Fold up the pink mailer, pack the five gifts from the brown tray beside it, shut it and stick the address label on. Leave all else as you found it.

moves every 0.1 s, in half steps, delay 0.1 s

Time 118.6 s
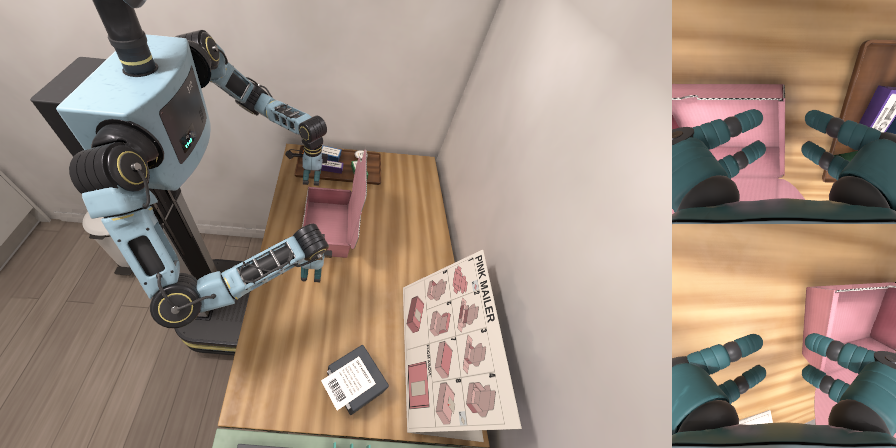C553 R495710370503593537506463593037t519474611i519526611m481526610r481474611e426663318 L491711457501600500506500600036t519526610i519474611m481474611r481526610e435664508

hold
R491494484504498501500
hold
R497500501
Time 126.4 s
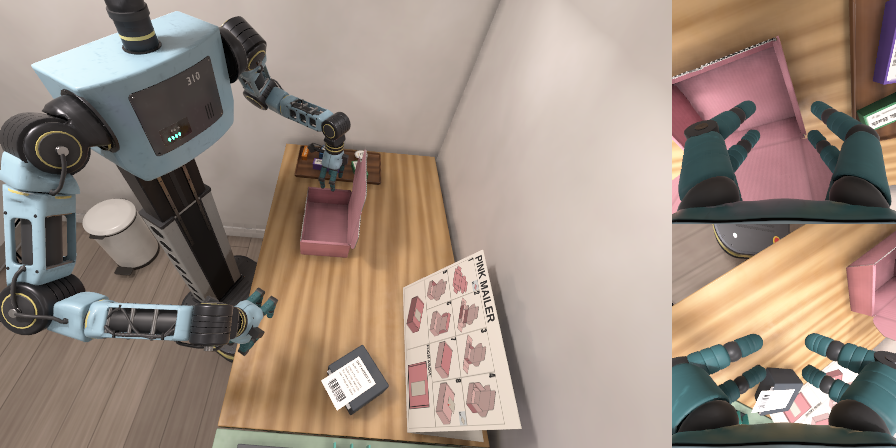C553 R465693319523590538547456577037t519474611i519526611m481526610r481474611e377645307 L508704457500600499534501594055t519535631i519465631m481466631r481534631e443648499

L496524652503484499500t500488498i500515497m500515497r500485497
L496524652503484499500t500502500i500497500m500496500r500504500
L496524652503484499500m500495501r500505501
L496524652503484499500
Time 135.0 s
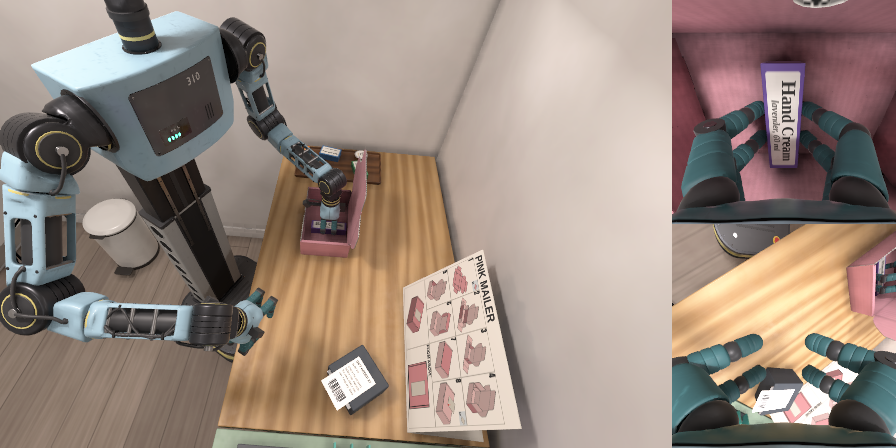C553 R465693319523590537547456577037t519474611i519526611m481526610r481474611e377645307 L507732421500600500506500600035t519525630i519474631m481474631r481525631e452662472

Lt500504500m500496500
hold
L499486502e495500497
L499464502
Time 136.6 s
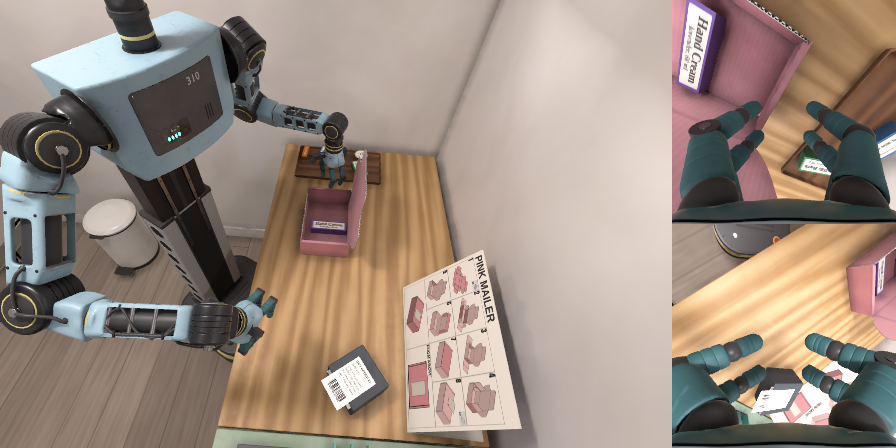C553 R465693319523590538547456577037t519474611i519526611m481526610r481474611e377645307 L508709463500600499452501588046t519531631i519469631m481469631r481531631e435655486

L503502666503436499500e488494507
L503502666502434501500
L503502666503434499500
L501502665503434499500
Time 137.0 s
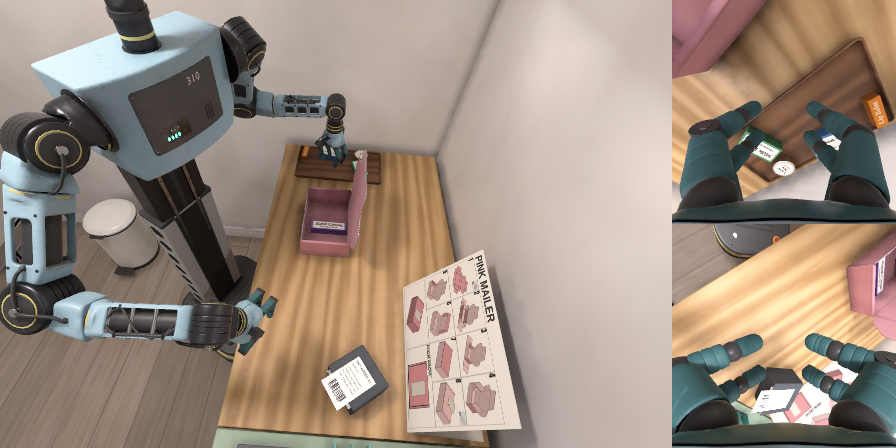C553 R465693319523590538547456577037t519474611i519526611m481526610r481474611e377645307 L509710490500600499424500565046t519531631i519469631m481469631r481531631e433654488

L503518652503440499500
L502544629503448499500
L499554594503464499500
L498540552503478499500
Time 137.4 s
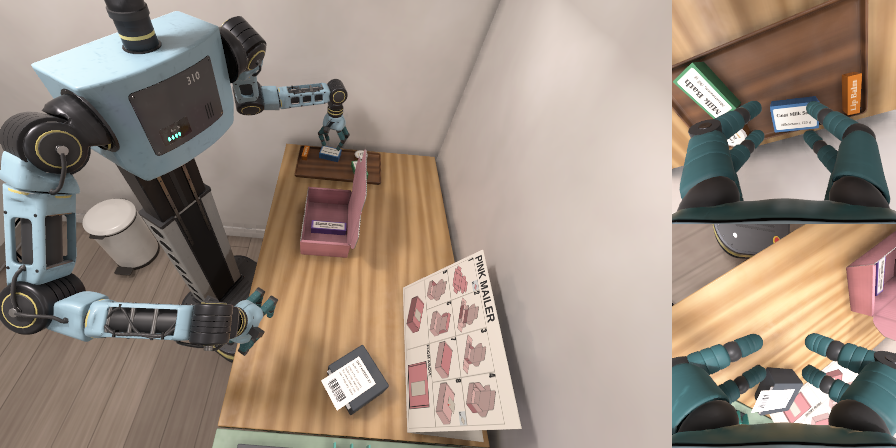C553 R465693319523590537547456577037t519474611i519526611m481526610r481474611e377645307 L509713515500600499407500536046t519531631i519469631m481469631r481531631e437653491

L497520522
L498504506
hold
hold
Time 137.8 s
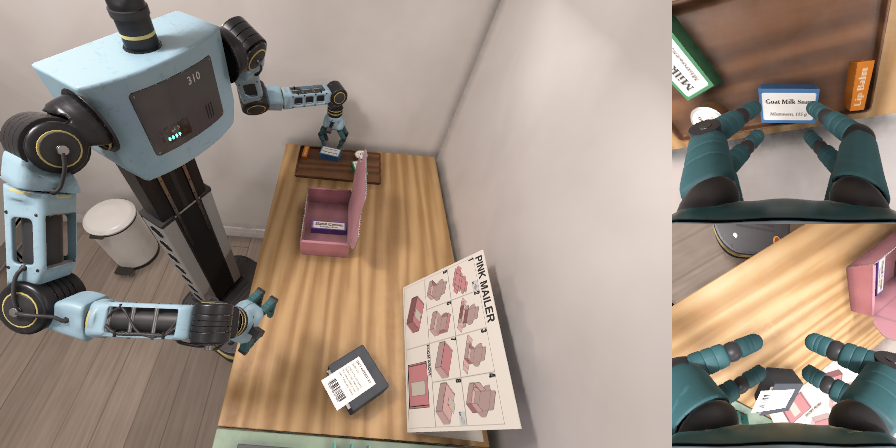C553 R465693319523590537547456577037t519474611i519526611m481526610r481474611e377645307 L510718522500600500404500527046t519531631i519469631m481469631r481531631e440653492

L496508502t500506500i500494500m500494500r500506500
L493518503t500518500i500482500m500482500r500518500
L492524502t500523499i500477500m500477500r500523500
L490528500t500518499
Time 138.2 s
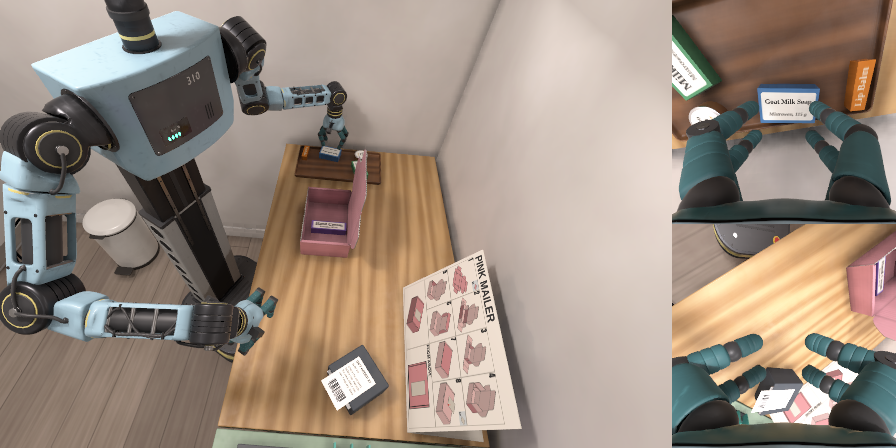C553 R465693319523590537547456577037t519474611i519526611m481526610r481474611e377645307 L509719522500600500404500527058t519537632i519463631m481464631r481536631e440653492

L492540502
L494554501t500503500
L497556501r500502500
L497548501
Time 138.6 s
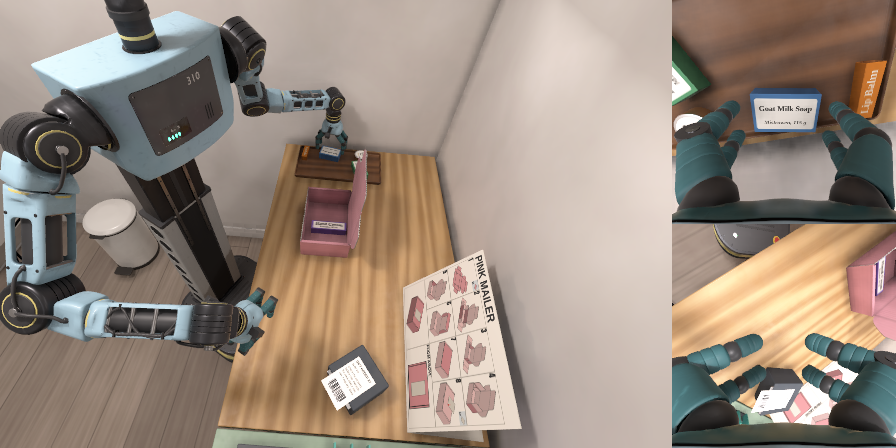C553 R465693319523590537547456577037t519474611i519526611m481526610r481474611e377645307 L508725522500600500404500526093t519555631i519446631m481446631r481554631e441654491

L497530501
L497514501
hold
hold
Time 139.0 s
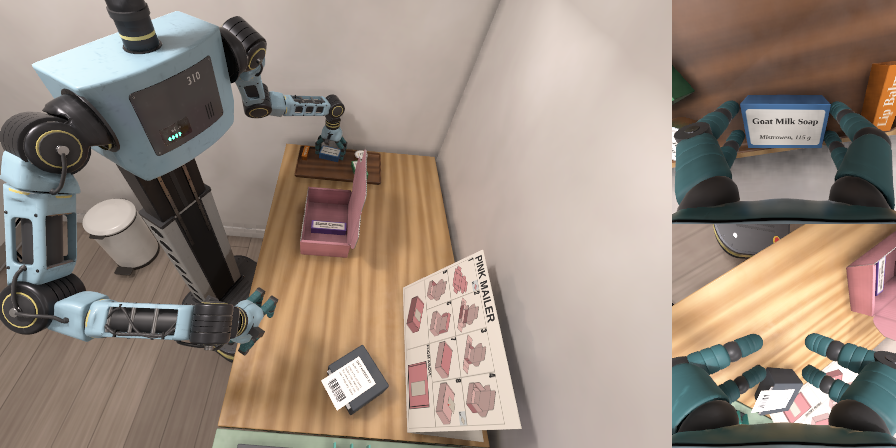C553 R466693319523590537547456577037t519474611i519526611m481526610r481474611e377645307 L508732522500600500404500526094t519555631i519445631m481446631r481555631e443655490

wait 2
Lt500494500i500505500m500505500r500494500
hold
L499498502i500505500m500506500
Lt500499500i500505500m500506500r500494500
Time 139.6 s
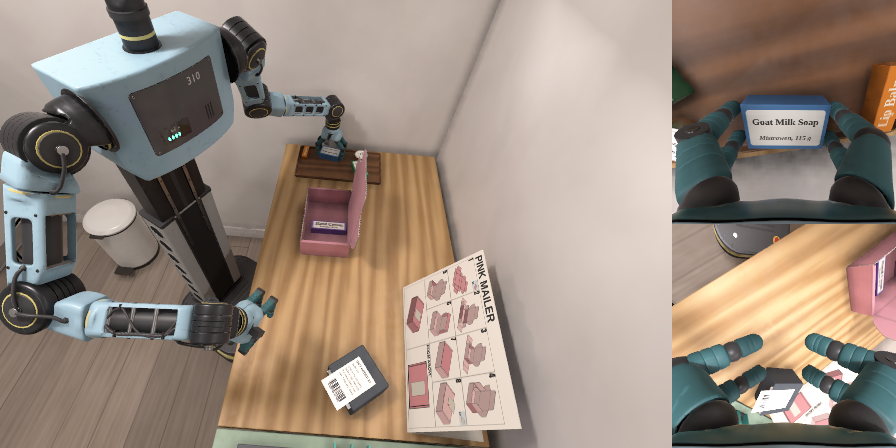C553 R465693319523590537547456577037t519474611i519526611m481526610r481474611e377645307 L508732522500600500404500526085t519550631i519449631m481449631r481551631e443655490

Lt500501500i500506500m500501500r500494500
Lt500495501i500507501m500507501r500493501
Lt500487501i500516501m500517501r500483501
Lt500481500i500527499m500528499r500472499
Lt500481499i500529498m500529498r500471498
L498486499
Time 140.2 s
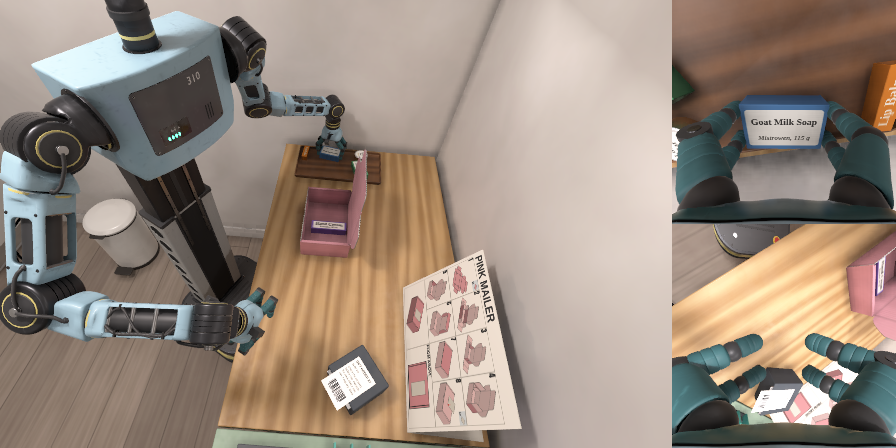C553 R465693319523590537547456577037t519474611i519526611m481526610r481474611e377645307 L508732522500600500404500526081t519548631i519452631m481452631r481548631e443654490

L498464499
L497418493
L498382482500498500500
L497388437500496500500
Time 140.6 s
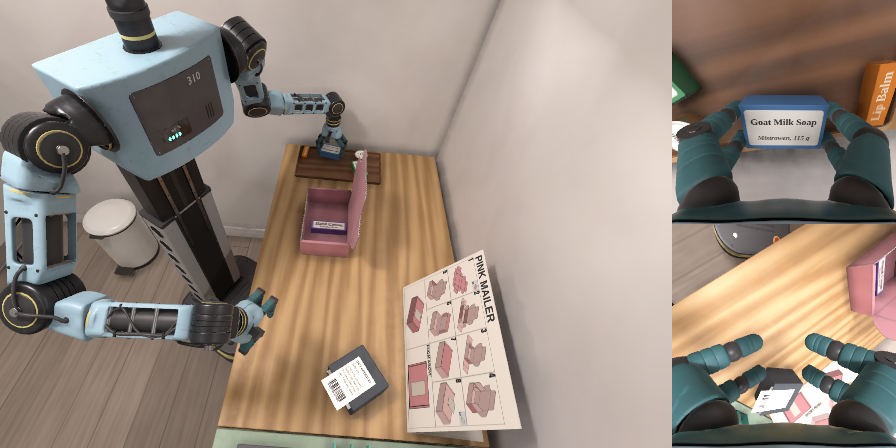C553 R466693319523590537547456577037t519474611i519526611m481526610r481474611e377645307 L508727522500600500404500526080t519548631i519452631m481452631r481548631e441654490

L496418388500494500500e466516465
L497452348499492502500e472526442
L499470330497492501500
L498478325497490501500
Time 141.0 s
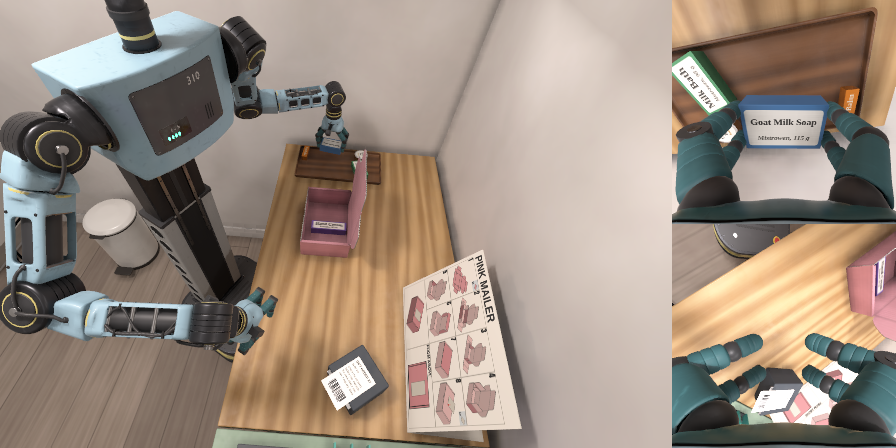C553 R465693319523590537547456577037t519474611i519526611m481526610r481474611e377645307 L508711508500600501403500524080t519548631i519452631m481452631r481548631e435655487

L499480323497492501500
L498482325497490501500
L498484325497492501500
L496490325498492499500
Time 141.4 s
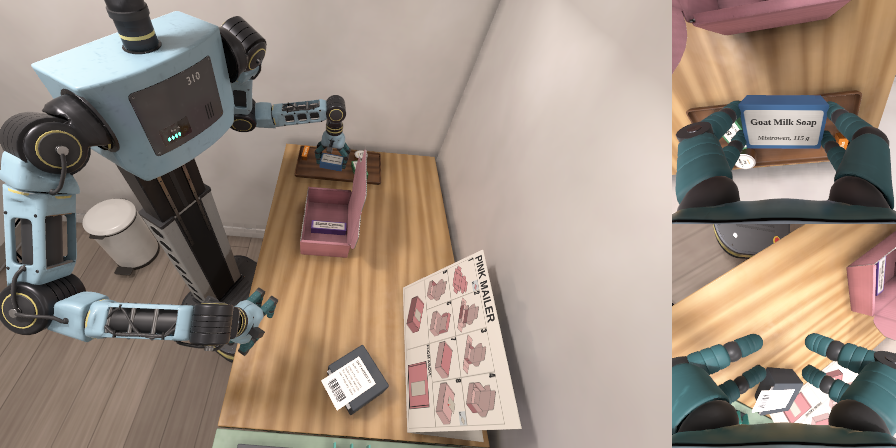C553 R465693319523590537547456577037t519474611i519526611m481526610r481474611e377645307 L509708479500600501402500519080t519548631i519452631m481452631r481548631e432659476

L494496324498492499500
L494500324498492499500
L493502326497490501500
L493504326497492501500
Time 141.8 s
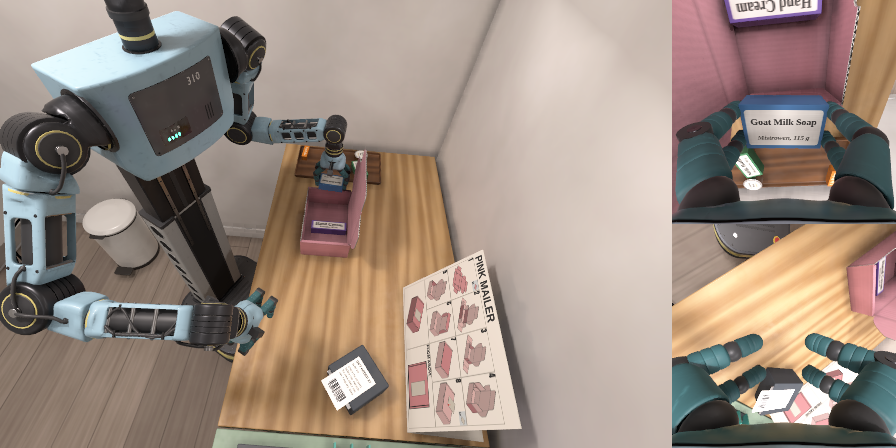C553 R465693319523590537547456577037t519474611i519526611m481526610r481474611e377645307 L508708450500600501401500514080t519548631i519452631m481452631r481548631e434662463

L490504326497492501500
L493504326498492499500e531502422
L492504337498492499500e536498433
L494502385
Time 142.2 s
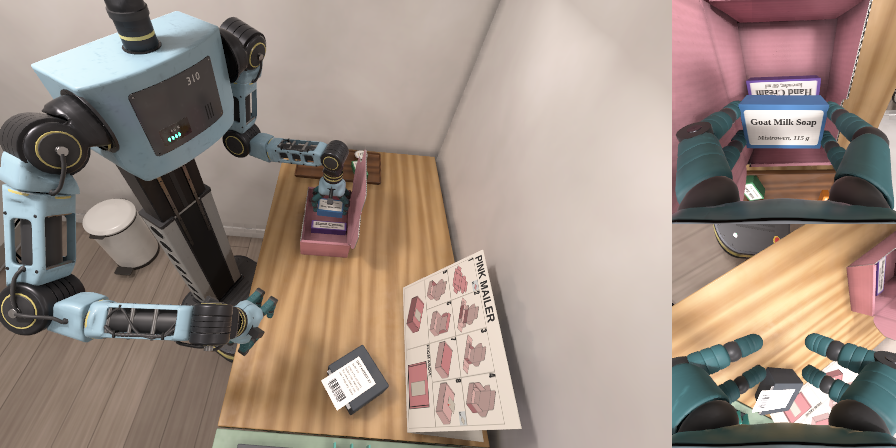C553 R465693319523590537547456577037t519474611i519526611m481526610r481474611e377645307 L507709421500600501400500509080t519548631i519452631m481452631r481548631e437663450

L496500439
hold
hold
hold
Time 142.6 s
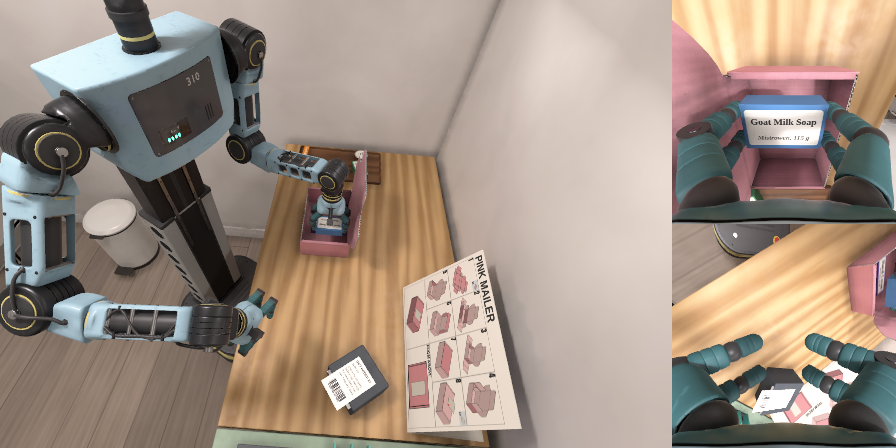C553 R465693319523590538547456577037t519474611i519526611m481526610r481474611e377644307 L507709406500600501400500506080t519548631i519452631m481452631r481548631e441663444

hold
hold
L499526502
L499550502
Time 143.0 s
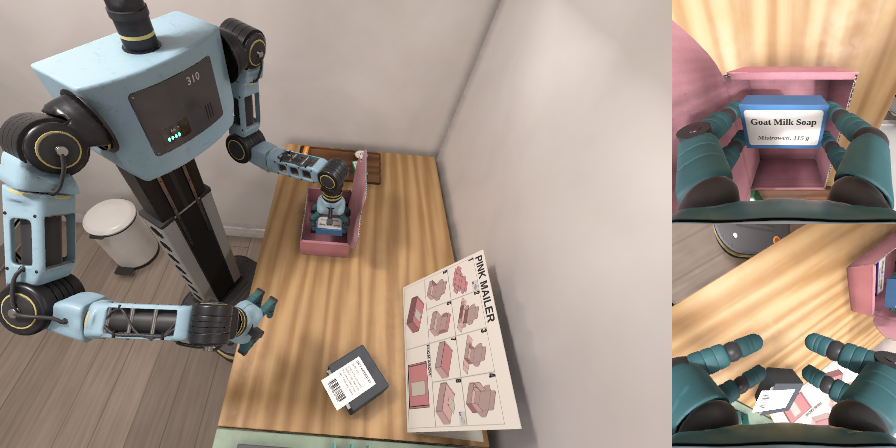C553 R465693319523590538547456577037t519474611i519526611m481526610r481474611e377644307 L507709406500600500400500506080t519548631i519452631m481452631r481548631e441663444

L498572503
L498576503
L499578504
L501576503
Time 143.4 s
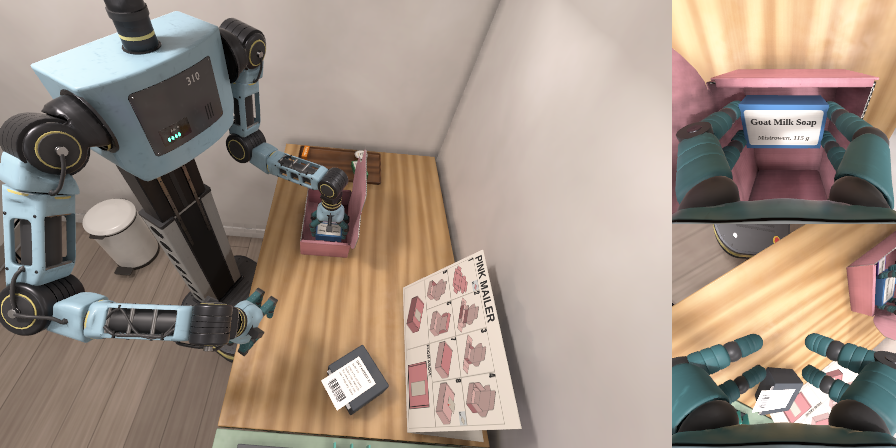C553 R465693319523590537547456577037t519474611i519526611m481526610r481474611e377644307 L507719406500600500400500506080t519548631i519452631m481452631r481548631e441663444

L499564504
L499550502
L498530503
hold
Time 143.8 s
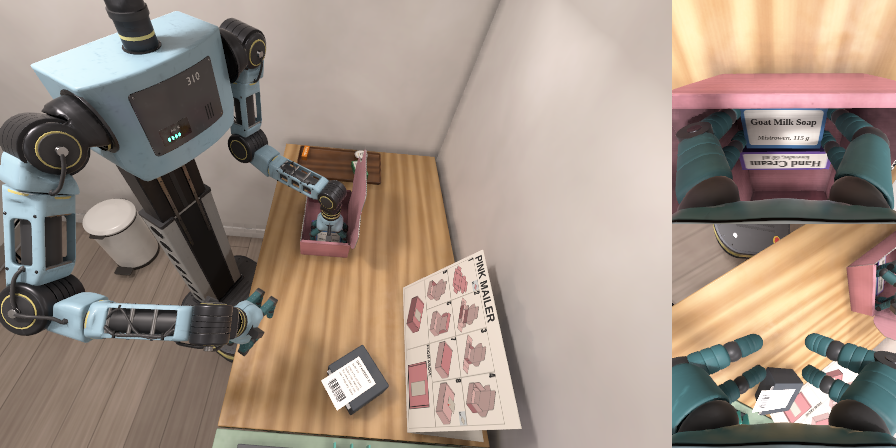C553 R465693319523590537547456577037t519474611i519526611m481526610r481474611e377644307 L507730406500600500400500506080t519548631i519452631m481452631r481548631e442663445

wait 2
Lt500487500i500522499m500522499r500479499
Lt500496500i500507500m500507500r500493500
L499498502t500501500i500499500m500499500r500501500
Lt500503500i500497500m500497500r500503500
Lt500505500i500495500m500495500r500505500
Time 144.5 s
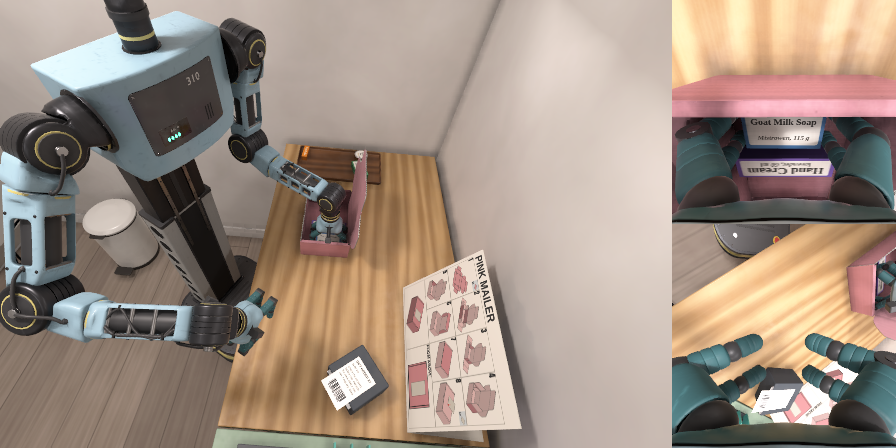C553 R465693319523590538547456577037t519474611i519526611m481526610r481474611e377644307 L507732406500600500400500507083t519549631i519450631m481450631r481549631e442663445

Lt500507500i500493500m500493500r500507500
Lt500505500i500496500m500496500r500505500
hold
L499496502
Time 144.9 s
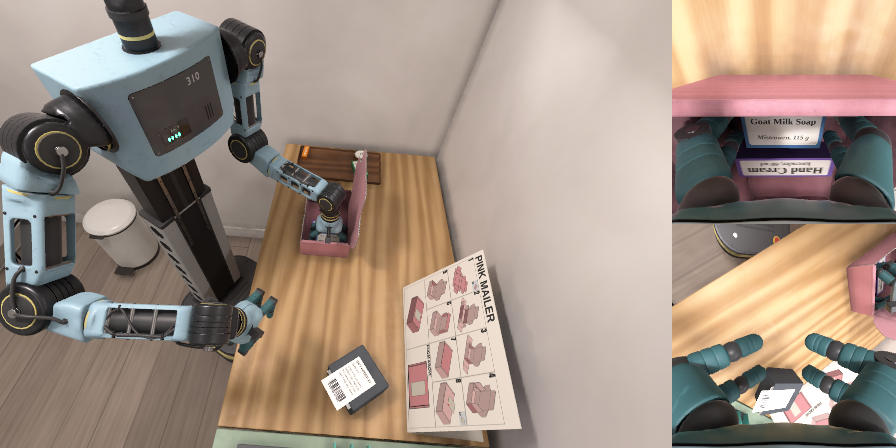C553 R465693319523590538547456577037t519474611i519526611m481526610r481474611e377644307 L507732406500600500400500506095t519556631i519444631m481444631r481555631e442663445

L499476502
L499448502
L499402504
L500370514
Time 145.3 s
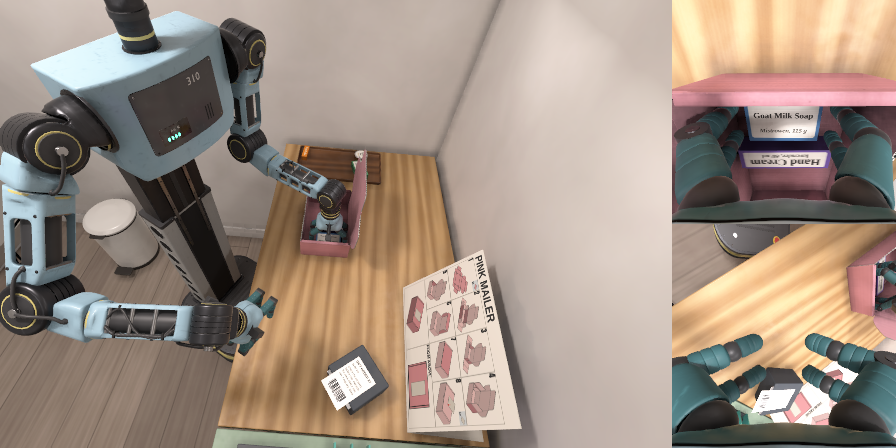C553 R465693319523590538547456577037t519474611i519526611m481526610r481474611e377644307 L507725406500600500400500506096t519556631i519444631m481444631r481556631e441663445

L501380559500496500500
L501416609502494501500
L501458655502492501500
L502480675502492501500
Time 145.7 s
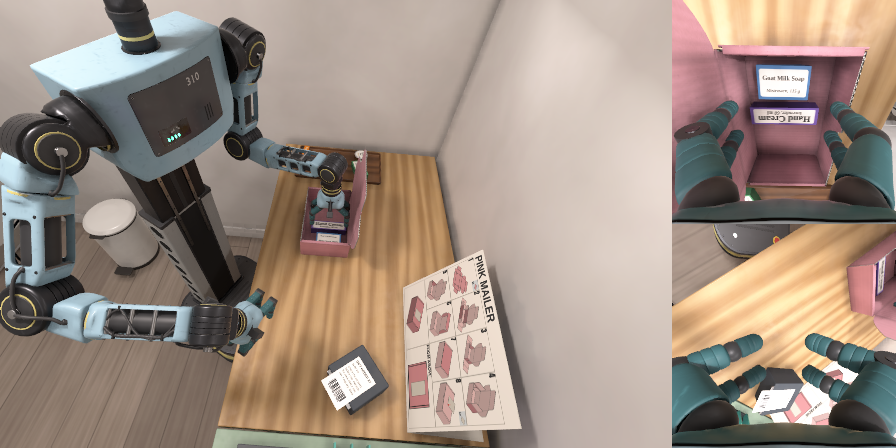C553 R465693318523590538547456576037t519474611i519526611m481526610r481474611e377644307 L507710416501600499400501504096t519556631i519444631m481444631r481556631e438663448

L502490683502490501500
L502492683502490501500
L502492683502490501500
L503492681502492501500
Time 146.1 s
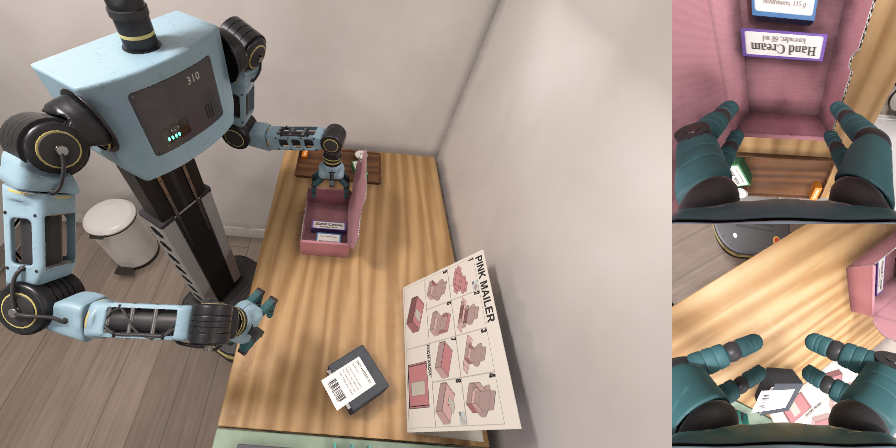C553 R465693319523590538547456577037t519474611i519526611m481526610r481474611e377644307 L507708445500600499400500499096t519556631i519444631m481444631r481556631e433662461

L514494679503492499500
L533494672503492499500
L566496659
L599496640
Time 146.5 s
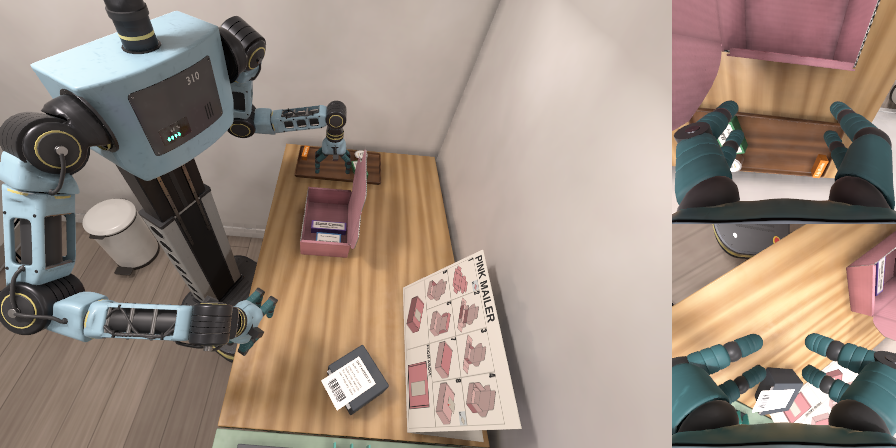C553 R465693319523590538547456577037t519474611i519526611m481526610r481474611e377645307 L510707474500600499400500495096t519556631i519444631m481444631r481556631e433660472

L628500618501496498500
L638508599501492498500
L626542571501482498500
L599574543503476499500
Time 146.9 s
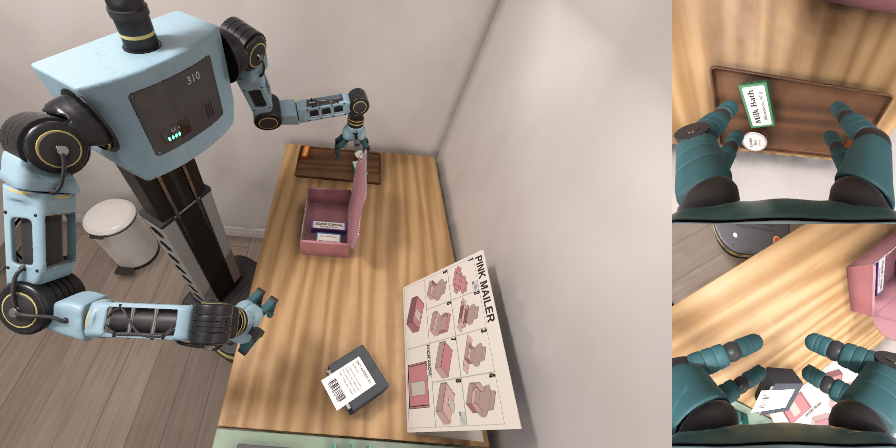C553 R466693319523590537547456577037t519474611i519526611m481526610r481474611e377645307 L530708494499600499400499491096t519556631i519444631m481444631r481556631e452659481

L559570521504478498500
hold
hold
hold
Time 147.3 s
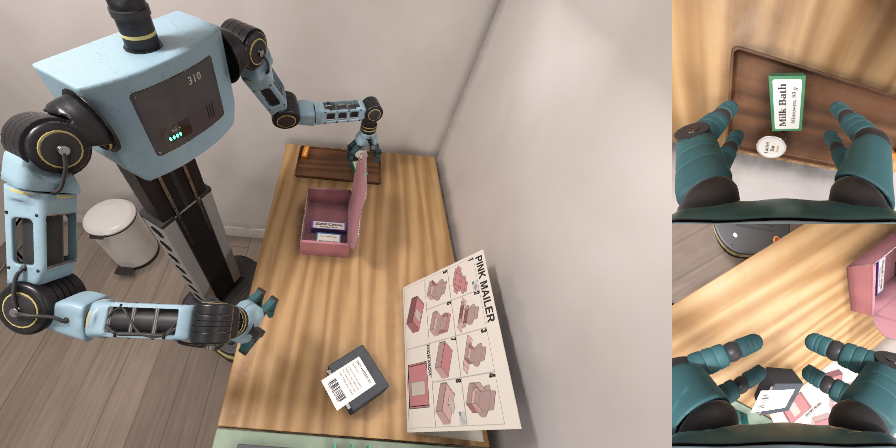C553 R466693319523590537547456577037t519474611i519526611m481526610r481474611e377644307 L540718498499600500402499480096t519556631i519444631m481444631r481556631e466656480

hold
hold
hold
hold
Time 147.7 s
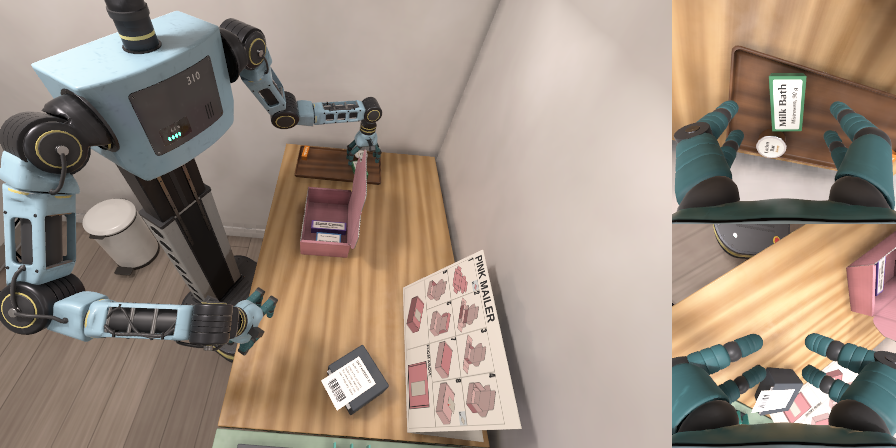C553 R465693319523590537547456577037t519474611i519526611m481526610r481474611e377644307 L540718498500600500402500480096t519556631i519444631m481444631r481556631e466656480

L499500497
hold
hold
hold
